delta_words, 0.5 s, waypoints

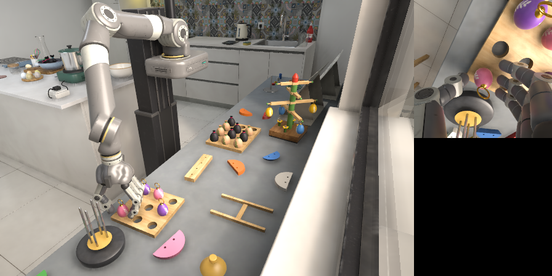R -305 607 654, 0 100 -8, 100 0 2, 51, tips 0 -38 176, 30 36 178, 0 36 178, -30 36 178. Base. Camera 1451, -2 48 88, 100 3 0

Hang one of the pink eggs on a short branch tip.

R right 1 tipaway 0 close 6t500505499i500498500m500497499r500498500 B500500500
